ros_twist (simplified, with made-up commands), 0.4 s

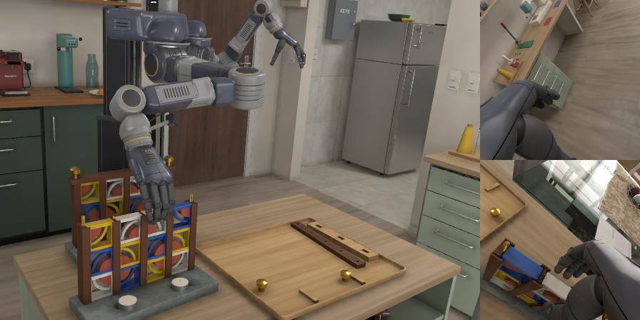R 162 -613 194, -5 6 -100, 72 -69 -8, 44, tips 16 18 125, 22 77 125, 3 77 125, -12 88 122, -27 95 107. L 430 383 444, 0 0 -100, -100 0 0, 96, tips 15 12 123, 21 -106 124, 4 -106 125, -13 -107 122, -28 -104 102. Base. Camera 402 -1561 604, -6 96 -28, 99 9 7

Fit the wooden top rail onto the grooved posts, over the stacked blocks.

right_twist: {linear: {x: 0.000, y: 0.001, z: 0.008}, angular: {x: 0.00, y: 0.00, z: 0.00}}
right_gripper: {position: 0.044}
right_thumb: {thumb_x: 0.000, thumb_y: 0.000, thumb_z: 0.000}
right_index: {index_x: -0.002, index_y: -0.001, index_z: 0.001}
right_middle: {middle_x: 0.000, middle_y: 0.000, middle_z: 0.000}
right_ring: {ring_x: 0.000, ring_y: -0.020, ring_z: 0.000}
right_little: {little_x: 0.000, little_y: -0.014, little_z: 0.005}
left_twist: {linear: {x: 0.000, y: 0.000, z: 0.000}, angular: {x: 0.00, y: 0.00, z: 0.00}}
left_gripper: {position: 0.096}
left_thumb: {thumb_x: 0.000, thumb_y: 0.000, thumb_z: 0.000}
left_index: {index_x: 0.000, index_y: 0.000, index_z: 0.000}
left_middle: {middle_x: 0.000, middle_y: 0.000, middle_z: 0.000}
left_ring: {ring_x: 0.000, ring_y: 0.000, ring_z: 0.000}
left_little: {little_x: 0.000, little_y: 0.000, little_z: 0.000}
cmd_vel: {linear: {x: 0.000, y: 0.000}, angular: {z: 0.000}}
